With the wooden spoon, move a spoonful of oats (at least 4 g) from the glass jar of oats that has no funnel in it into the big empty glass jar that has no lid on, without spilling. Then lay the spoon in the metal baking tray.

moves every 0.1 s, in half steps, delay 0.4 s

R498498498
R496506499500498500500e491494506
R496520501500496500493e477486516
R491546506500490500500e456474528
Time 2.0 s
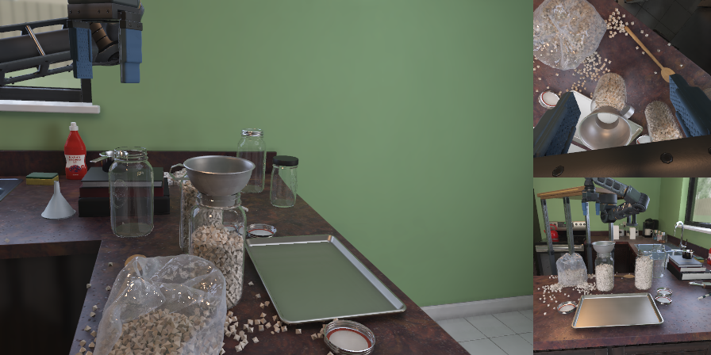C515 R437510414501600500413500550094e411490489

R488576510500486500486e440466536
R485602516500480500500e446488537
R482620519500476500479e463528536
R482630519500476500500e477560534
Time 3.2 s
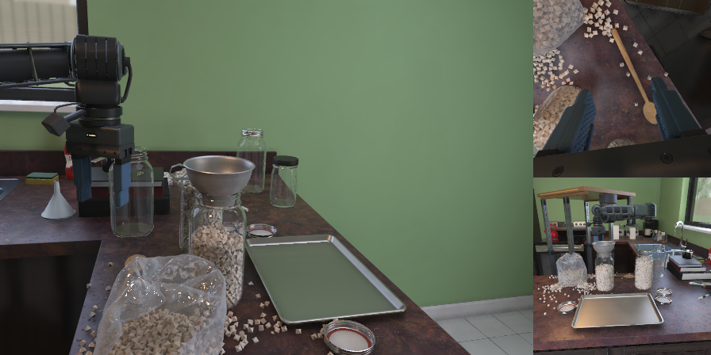C515 R430568423500600501401500514059e394508504

R498598542500486500492
R506580546500490498500
R508566542
R507546528e473528505
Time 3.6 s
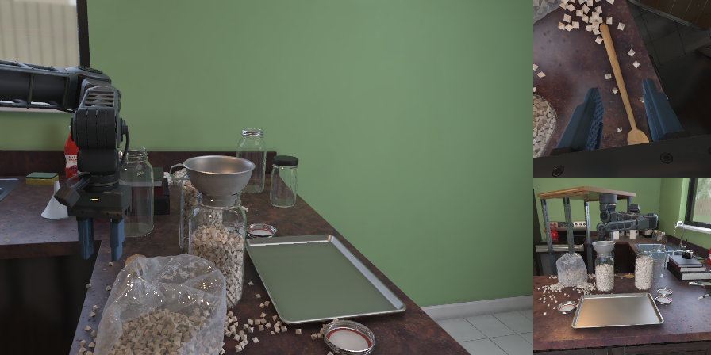C515 R428595428499600500400499498040e388524507

R502528513
R500514502
hold
hold
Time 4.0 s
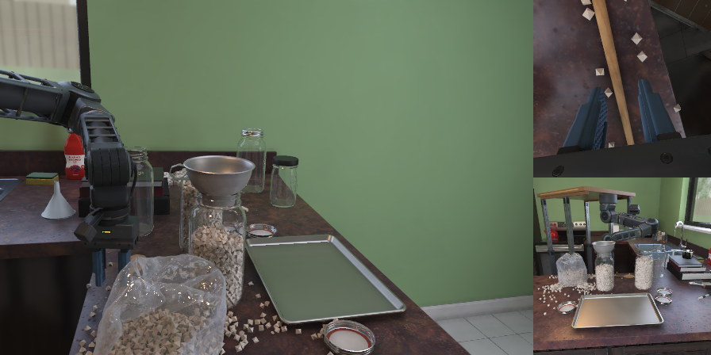C515 R429610437500600500400500493034e380532509

hold
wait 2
R499494496
hold
hold
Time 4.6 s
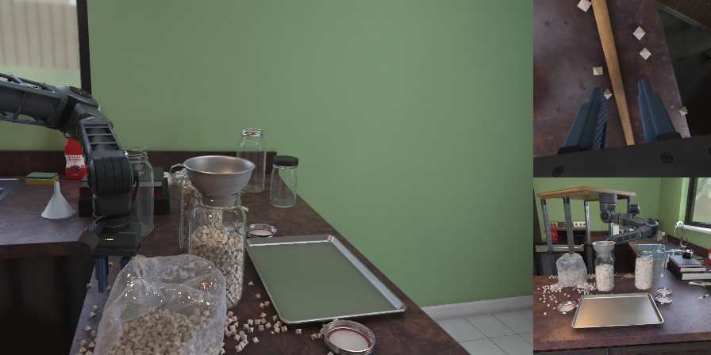C515 R429612437500600500400500493034e379534508

R500500498
R504518501
R506536501
R502538500
R500530498
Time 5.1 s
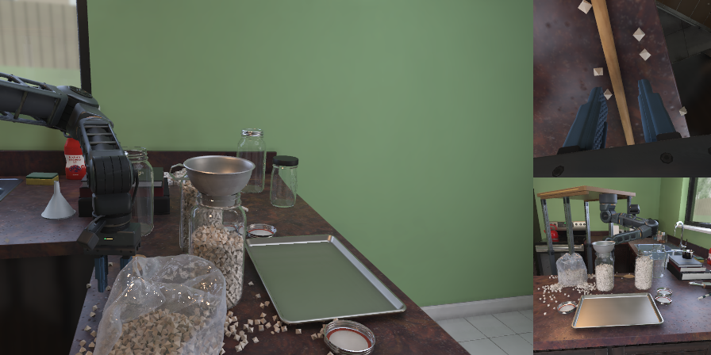C515 R429612437500600500400500493034e380534508

R498520498
R498518498
R498518498500500502466
hold
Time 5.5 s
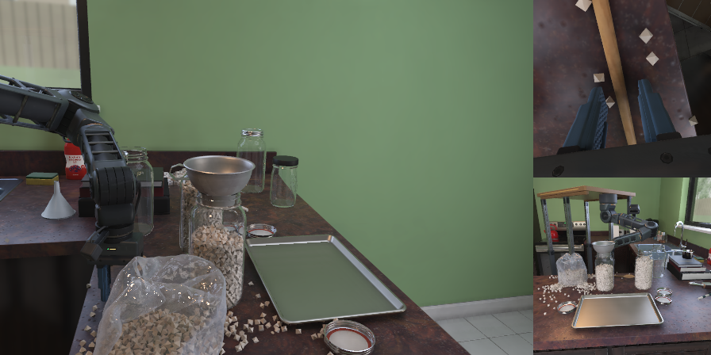C515 R430619437500600500400500494034e380537507

hold
hold
hold
hold
hold
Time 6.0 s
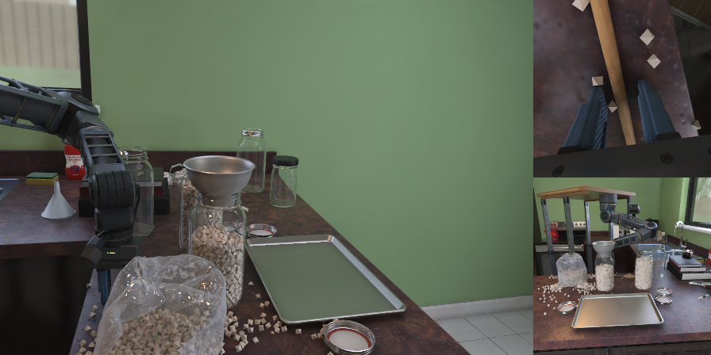C515 R430619437501600500400501494034e380537507

hold
hold
hold
hold
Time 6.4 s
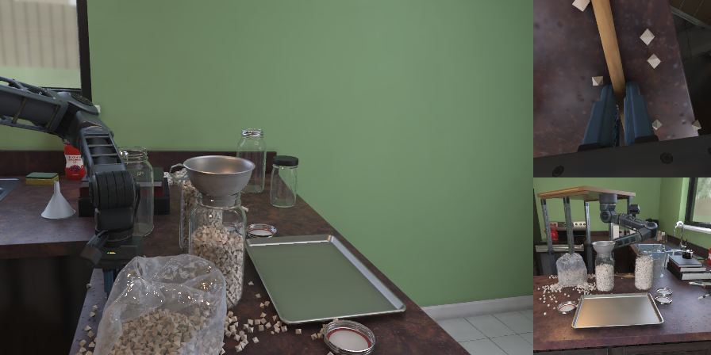C515 R430619437500600500400500494011e380537507

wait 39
R498500498
R498480498
R499456496500496502500
R501438492500492500500
R503420486500484500500
R506404481500476500500
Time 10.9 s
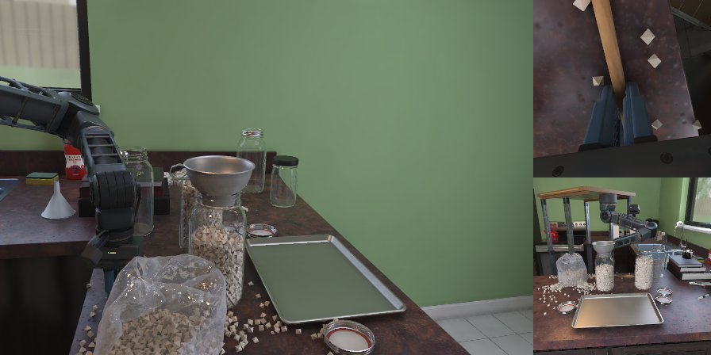C515 R430618437500600500400500494010e380537507

R507390475502466500500e522460500
R507386473502458500500
R506384477500452502500
R505382483500450502500
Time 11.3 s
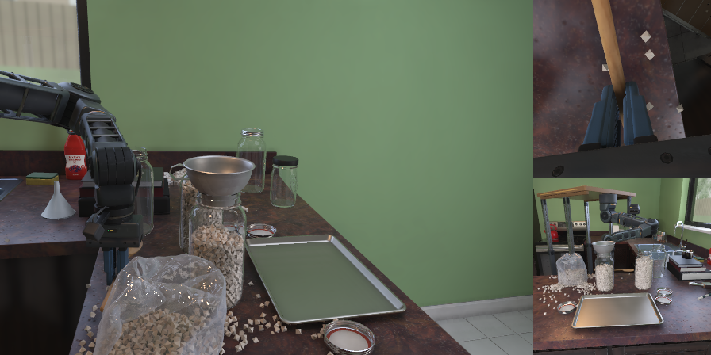C515 R431599434500600500402500479010e382529508

R500380490500448500500
R497380495502450500500
R497382506500450500500
R499386514498452500500
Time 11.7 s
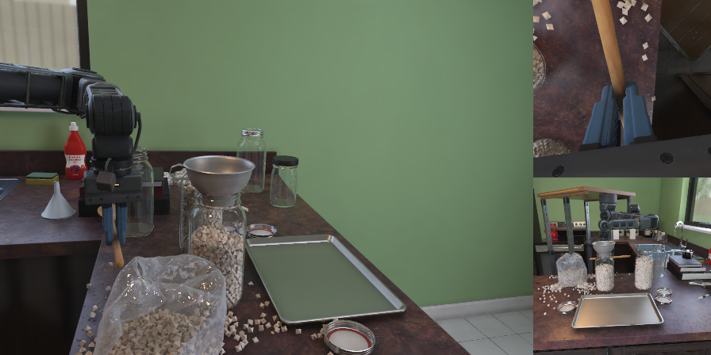C515 R432575430500600500415500447010e387518507

R513398529495456495500
R533412543494462491500
R558430560491470484500e454492516
R578442572488474477500
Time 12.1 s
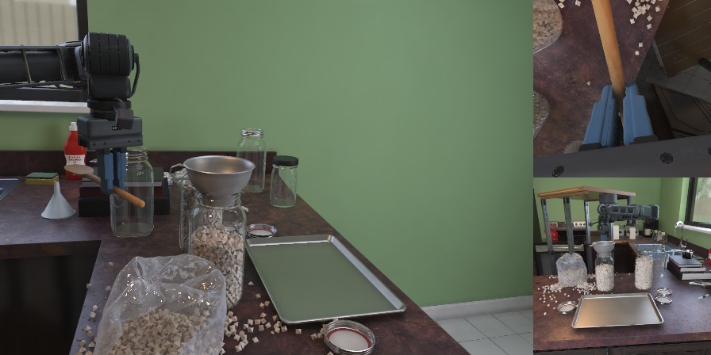C515 R432551432501600499439500421010e385502508

R589452580488478475500
R594454587489478472500
R593458589489480470500
R587458587491480470500
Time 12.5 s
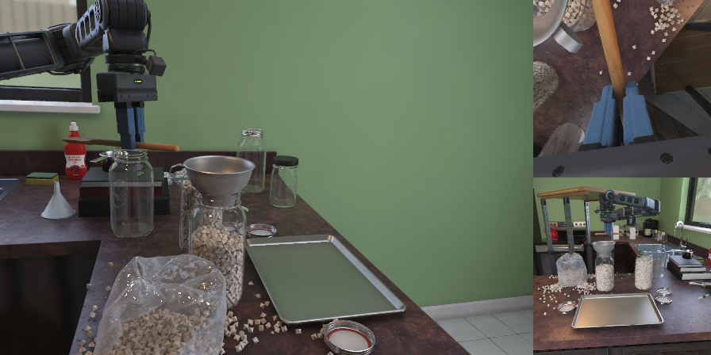C515 R443538444512599493456499410010e376498511

R583458589491480470500
R581460588494480468500
R577462590494480468500e493532505
R571462587496480469500
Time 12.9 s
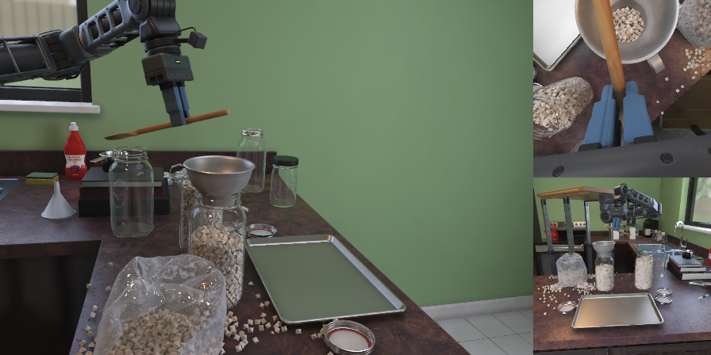C515 R462529462532594489469499405010e370502513

R569462586496480469500
R564464583498480467500
R551472575498482467500
R535480563498484465500
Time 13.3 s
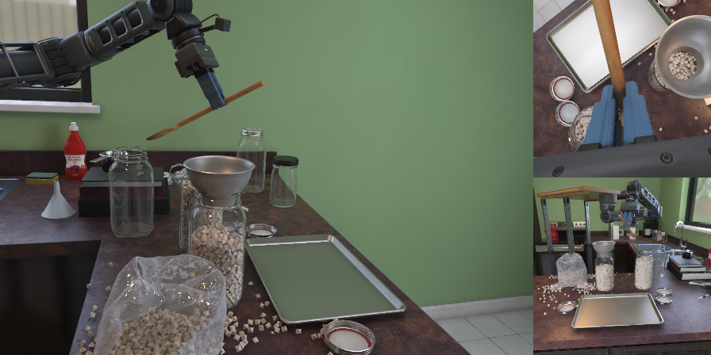C515 R477521481553584490483499401010e369507514

R518488546500488467500
R503496529501492472500
R494502513500496480500
R489504502499498486500
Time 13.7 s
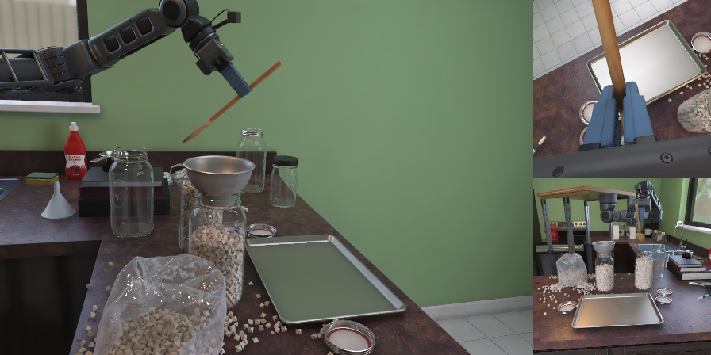C515 R488516498572569497496499400010e367513514

R492502499
hold
R498498498
hold
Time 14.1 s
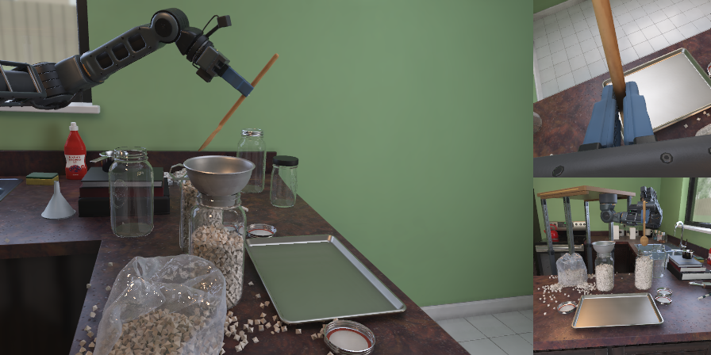C515 R488516502582557500500500400010e361522515

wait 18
R496504499501500496500
R492516499501500492500
R486530501500500488500
R482538501501500486500
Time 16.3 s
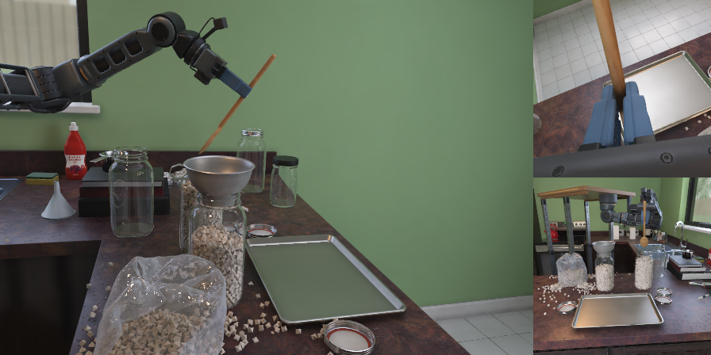C515 R487516502583556500500500400010e360523515

R477546502501500484500
R478546500501500482500
R477546502499500484500
R478544500498500487500
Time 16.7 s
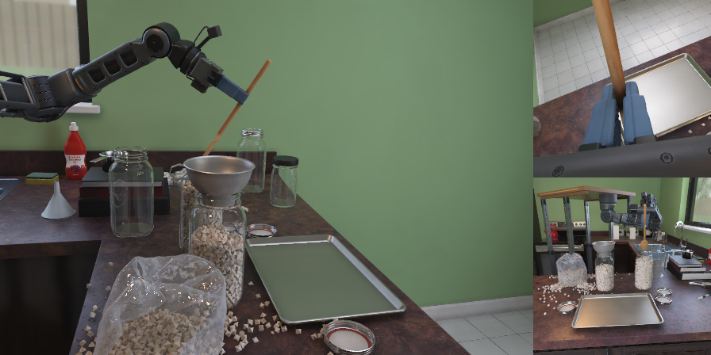C515 R485523503587550500500500400010e354532514

R478542498499502492500
R480540496
R484540497500500502500
R490538498501500508500
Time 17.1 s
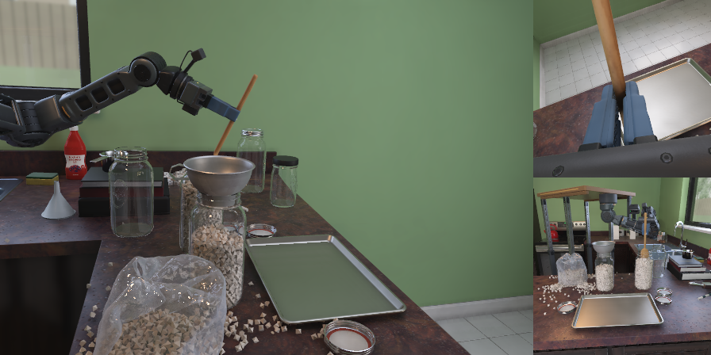C515 R479534503592539500500500400010e346548510

R496532499501500516500
R502526498502500525500
R513516496500500531500
R519506497500500533500
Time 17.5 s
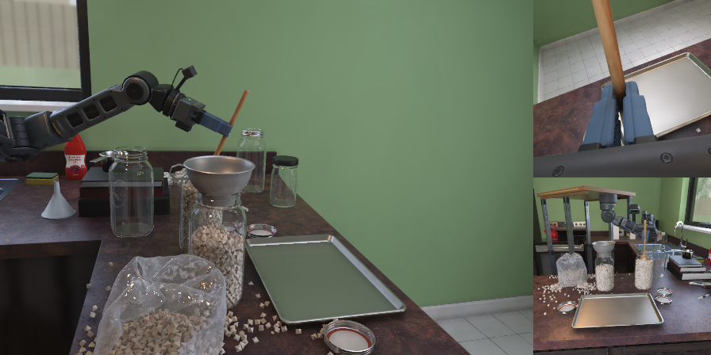C515 R477542503592540500499500400010e342554508

R527496497502498535500
R533490498502498535500
R537488497502500533500
R537488499501500529500
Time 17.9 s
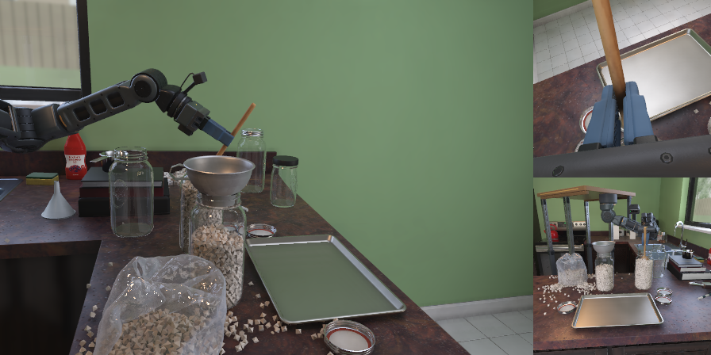C515 R479546503582557499499500400010e348545511

R537488499501500527500
R539490497501500527500
R541500497503500529500
R539508497502500531500
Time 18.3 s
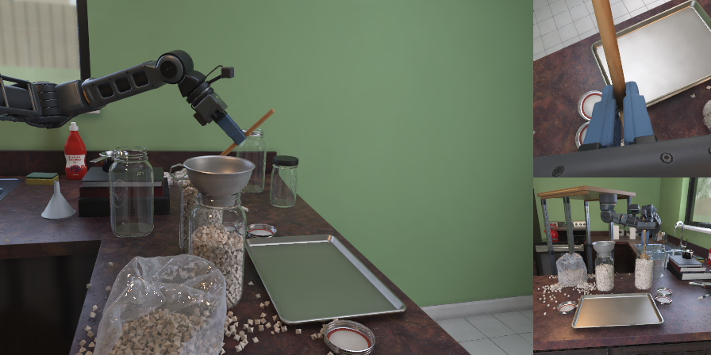C515 R487545504567574500500500400010e363529514

R535514496502500533500
R531522498502500533500
R527526499502500535500
R523528498502500535500
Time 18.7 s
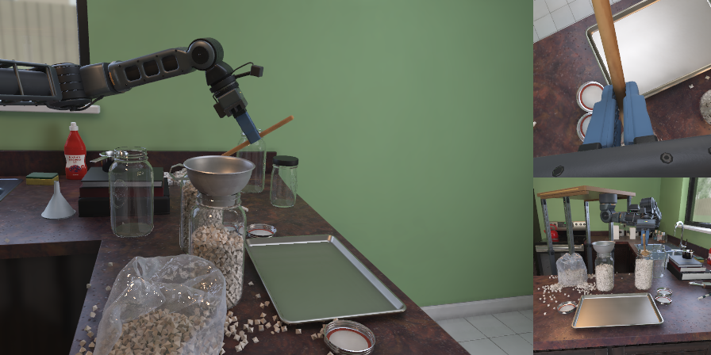C515 R495545503549587500500500400010e380517510

R519530497502500535500
R512532500503498537500
R508530499503500537500
R504526499502500533500
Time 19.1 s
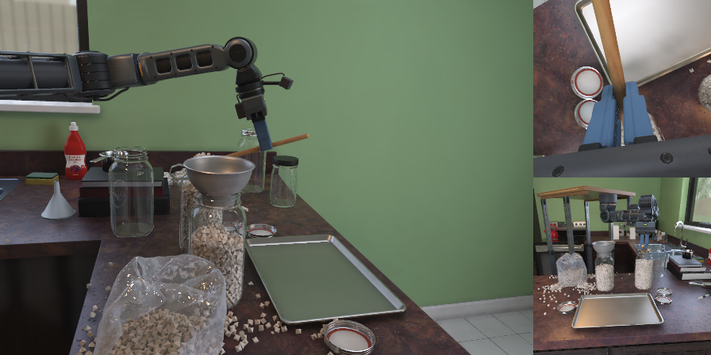C515 R502552503523597500499500400010e398510502

R500520498501500527500
R496514497503500519500
R496504497502500509500
hold
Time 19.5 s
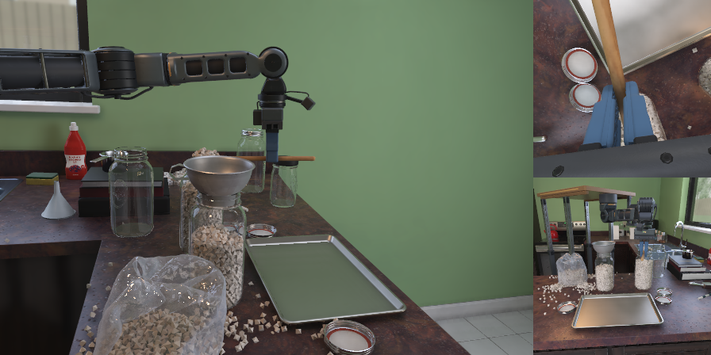C515 R504558504500600500499500400010e416508488

hold
hold
hold
hold
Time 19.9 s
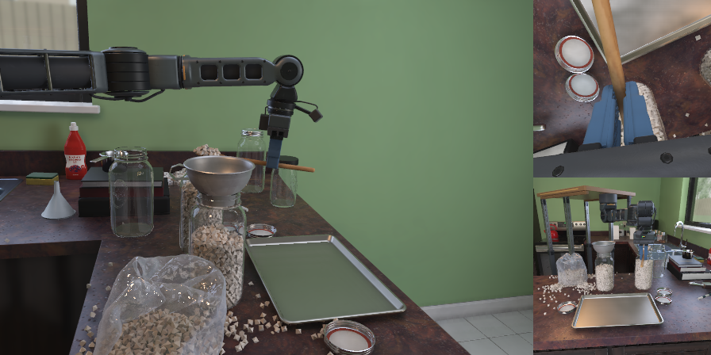C515 R504561503491600501500501400010e422508481

R496496499
R494496501
hold
hold
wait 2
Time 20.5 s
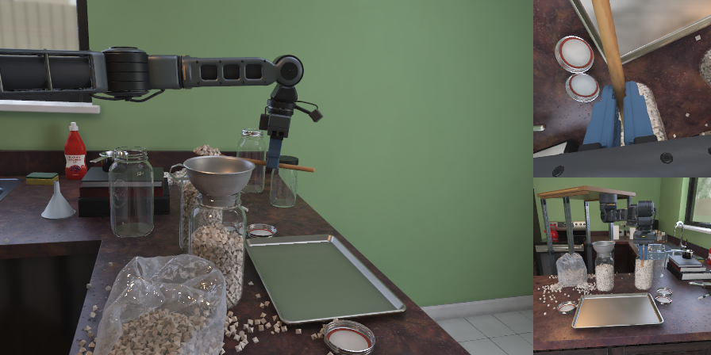C515 R504561503492600501500501400011e421508482

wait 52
R494492497
R491486496500504500500
R480478496500508500500
R471472495498510500500
R457470492498514500500
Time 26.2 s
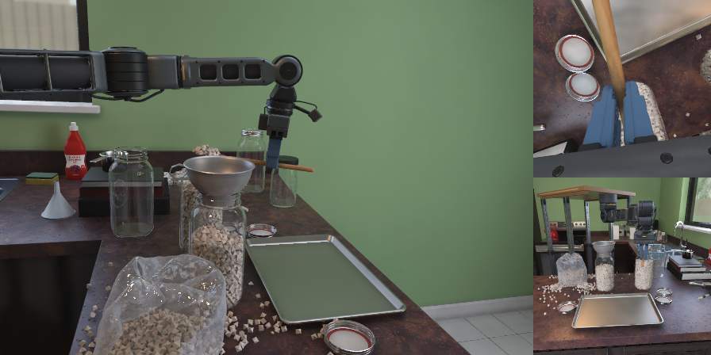C515 R503561504492600501499501400011e421508482

R445472490498520500500
R429478489498526500500
R417484489498528500500
R406490491498530500500e407484560
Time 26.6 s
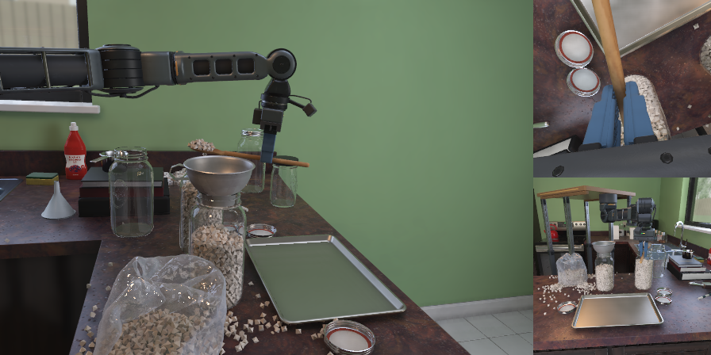C515 R498556503492600501492500400011e414506490

R402494490498532502500
R396494491498532502500
R396494491498532500500
R399498494498530500500
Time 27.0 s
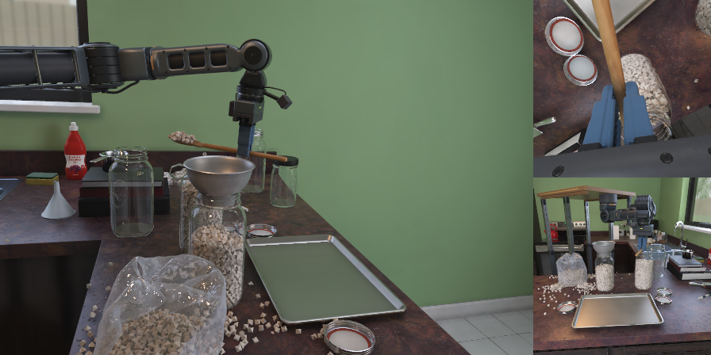C515 R482553501494600502472501404011e396505502

R403502494498528500500e405486529
R415508496496524499500e410480522
R427508497494520497500e419498518
R446506496491516492500e430536515
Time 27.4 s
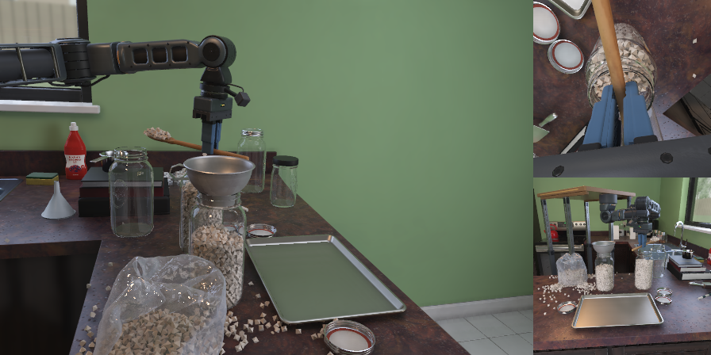C515 R460553499495600504451501413011e376504512

R460496497488512486500e439566513
R478480498483506481500e446576508
R488466500480502476500e453572503
R491460502478502476500e462572499
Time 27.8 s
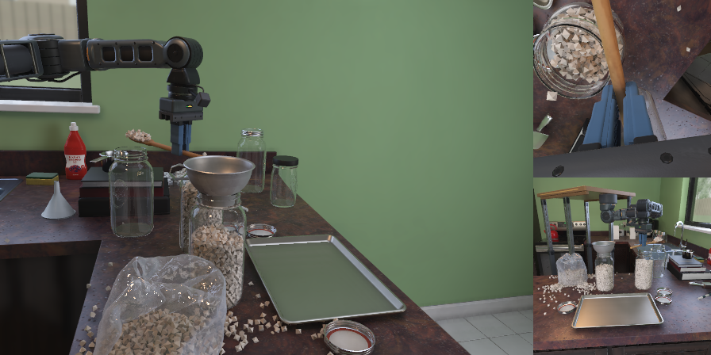C515 R445555498499600500438500422010e358505516

R491454502475502473500e460562497
R489452502475502473500e456546496
R485454503475504473500
R479456502475506473500
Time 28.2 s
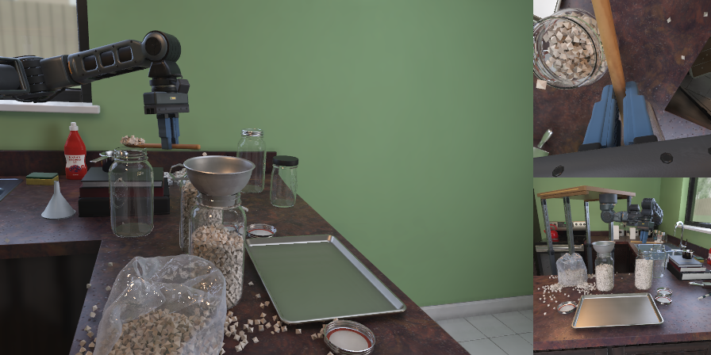C515 R441550499515598487435500424010e348520516

R475456503475508473500
R471458505476510473500
R470462507476512475500
R470464509474514477500
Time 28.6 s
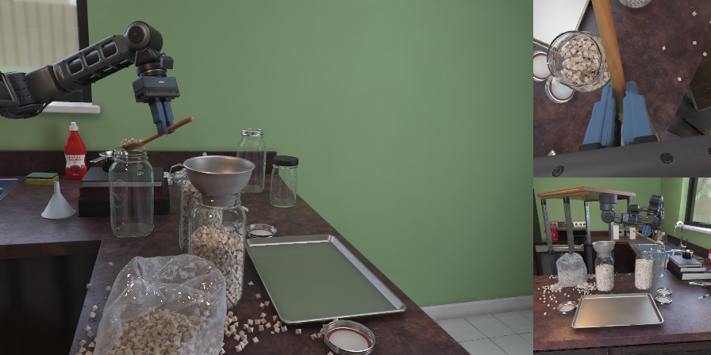C515 R438541500534589469433499426010e339530515

R468466510474516477500
R466470510473516479500
R463472511473518479500
R463474515473518481500
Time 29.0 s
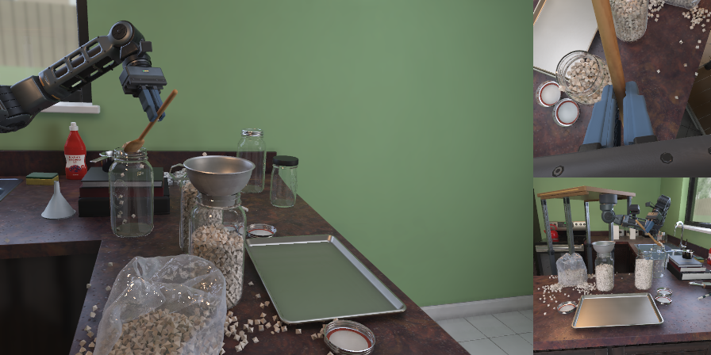C515 R431532502547571448426500433010e332539513

R464476518473518483500
R465480522473520483500
R469484525473520483500e507510497
R473486524476516487500e500492502
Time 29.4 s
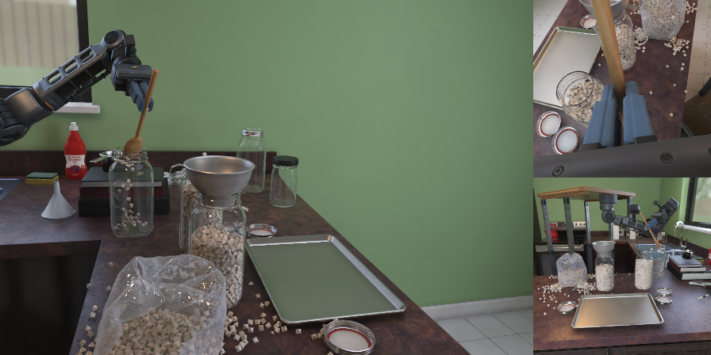C515 R424527505549555432419500441010e330546510

R478488522479514490500e495482505
R485492516485510493500e501490504
R492494509489506494500e506500501
R498496502
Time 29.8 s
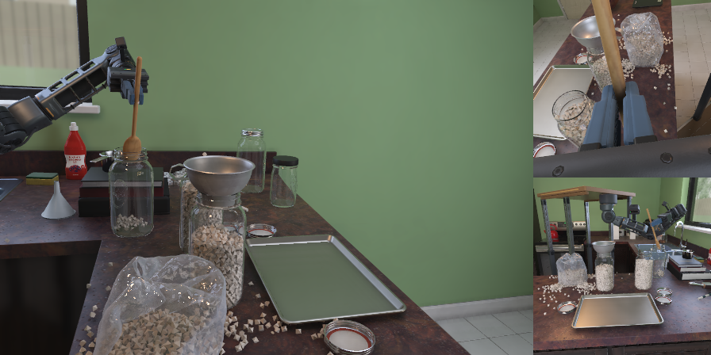C515 R417524510544534417412500453010e331548509

hold
hold
hold
hold
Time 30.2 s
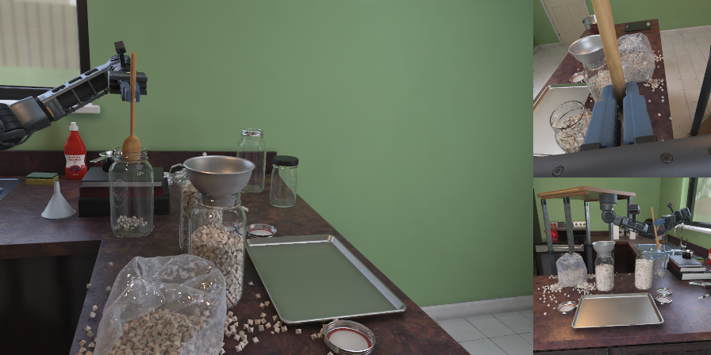C515 R415524513541525412409500458010e332547510

hold
R501496496
R503496494
hold
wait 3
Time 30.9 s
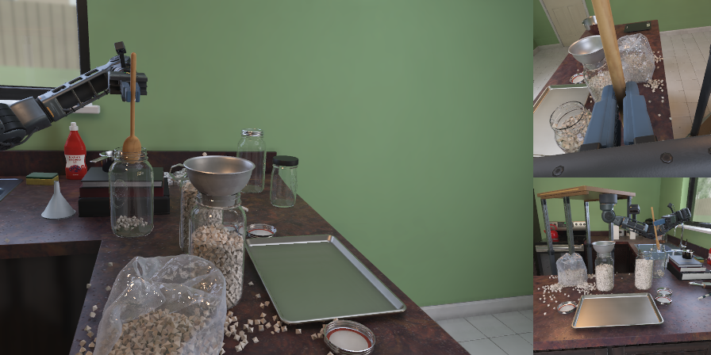C515 R415524513541525412409500458010e332547510

hold
hold
hold
hold
hold
hold
hold
hold
R501496496
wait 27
R501496496
R501488492504500503500
R505478485509500504500
R513464474517500507500
R523454464522496510500
R545454453528486513500
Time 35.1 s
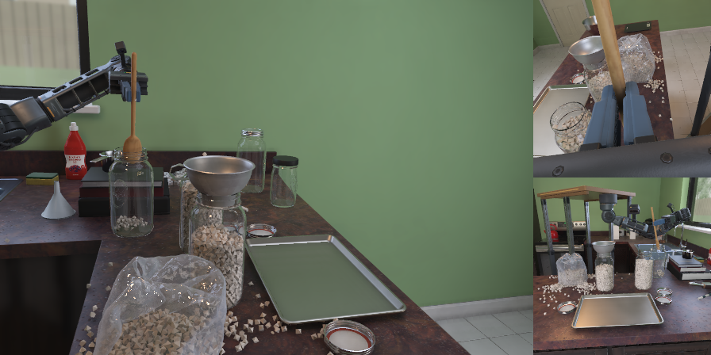C515 R416523512541526412409500458010e332547510

R567460447530476516500
R595472447527464517500
R615484450523456517500e534454512
R628492459521450516500e561470509
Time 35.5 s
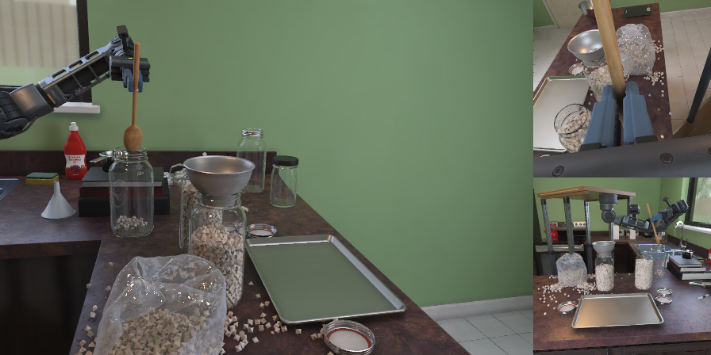C515 R421515506542542419411500454010e332537513

R630494467519446518500e570454509
R633494476519446520500e572424507
R629498483516446521500e583406501
R627500495514446523500e591404493
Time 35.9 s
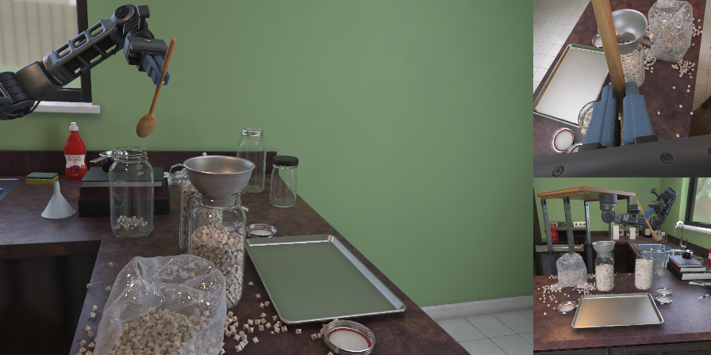C515 R447512496556563446432499427010e340527516

R622502502512446523500e599406482
R614512511510444524500e607416471
R609522516508444524500
R598540520504444521500
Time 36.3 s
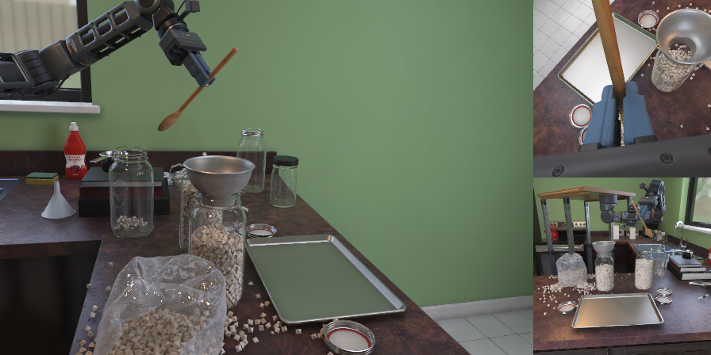C515 R471512494560575473460499408010e357509516

R590560521502442521500
R577578522501442518500
R569586521499442516500
R557590521497442516500
